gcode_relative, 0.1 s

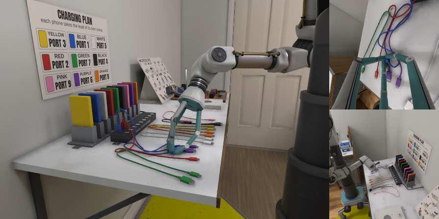R 373 1 16, 23 60 -77, -27 -72 -64, 5, tips 0 -4 199, 12 4 200, -9 4 202. Base. Camera 214 562 286, 30 -92 -25, -95 -30 -2

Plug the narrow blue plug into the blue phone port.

G91 G1 X0.0 Y0.0 Z0.0 A0.0 B0.0 C0.0 S0.0
M100 (index) -2.9 0.6 -0.7
M100 (middle) 2.8 -0.8 -2.4
